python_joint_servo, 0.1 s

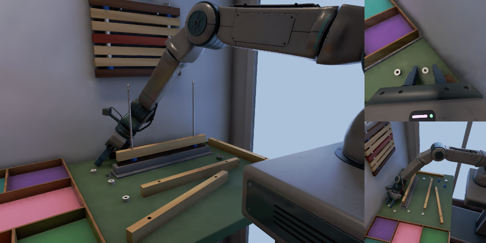R joints -18 72 4 66 67 28 75, 719 356 16, 27 61 -74, 91 -41 0, 38. Torso joints 580. Base. Camera -103 461 315, 87 -45 -21, -46 -89 -1
arm.servo_j([-0.316, 1.250, 0.067, 1.147, 1.165, 0.496, 1.317])
arm.gripper.move(0.038)
torso.move(0.580)
base.move(0.000, 0.000, 0.000)

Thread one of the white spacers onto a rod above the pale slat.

arm.servo_j([-0.316, 1.251, 0.067, 1.145, 1.165, 0.497, 1.318])
arm.gripper.move(0.011)
